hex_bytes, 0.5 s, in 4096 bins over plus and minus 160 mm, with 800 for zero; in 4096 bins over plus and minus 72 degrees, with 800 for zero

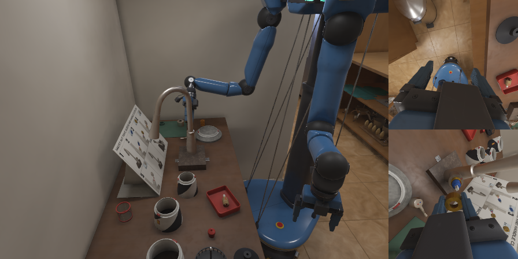R -55 610 1119, -7 72 -69, -32 -67 -67, 39. L 345 634 473, 0 100 0, -93 0 36, 94. Base. Camera 780, -2 51 86, 100 4 0

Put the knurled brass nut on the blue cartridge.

8A488E8107FC87A6D0B19800800800800800800000800800800
